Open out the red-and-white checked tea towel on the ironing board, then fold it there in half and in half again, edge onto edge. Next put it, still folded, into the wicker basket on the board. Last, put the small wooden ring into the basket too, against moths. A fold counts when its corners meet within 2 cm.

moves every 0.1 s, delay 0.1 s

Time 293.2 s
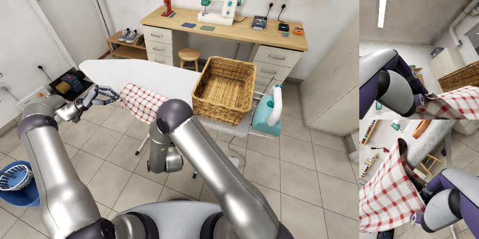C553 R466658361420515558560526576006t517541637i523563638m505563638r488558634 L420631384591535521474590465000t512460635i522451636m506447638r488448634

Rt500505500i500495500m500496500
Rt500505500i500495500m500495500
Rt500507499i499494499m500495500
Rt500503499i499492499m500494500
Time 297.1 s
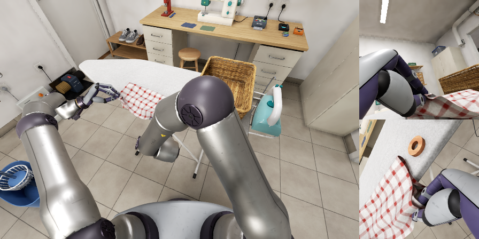C553 R468641358428520566563560550000t514545638i523557639m506559639r488553634 L421629386592535519475588460000t512460635i522451636m505447638r488448634

hold
hold
hold
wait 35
R502494503500500501500
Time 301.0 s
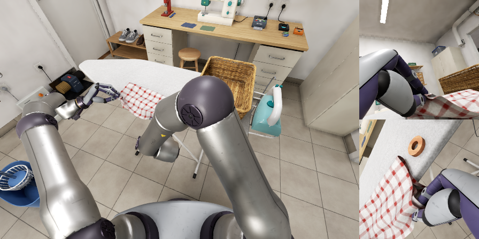C553 R468641358428520566563560550000t514545638i523557639m506559639r488553634 L421629386592535519475588460000t512460635i522451636m506447638r488448634

R504489505500500502500
R505487506499500503500
R504487507499501503500
R504487508
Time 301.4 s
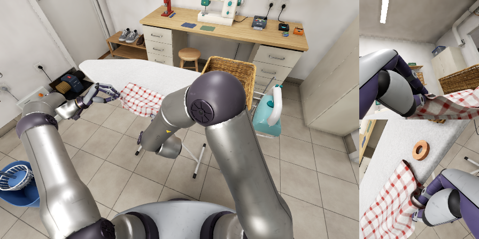C553 R470635360428518567561563549000t514545638i523557639m505559639r488553634 L421629385592535519475588460000t512460635i522451636m506447638r488448634

R505488508499502501500
R506488509499503502500
R505489510499503502500
R504489510499502501500
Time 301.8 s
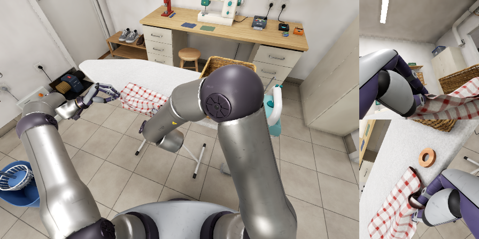C553 R472630364430518569561565546000t514544638i523557639m506559639r488553634 L421629386592535519475588460000t512460635i522451636m506447638r488448634

R504490509499502501500
R503494505500502501500
hold
hold
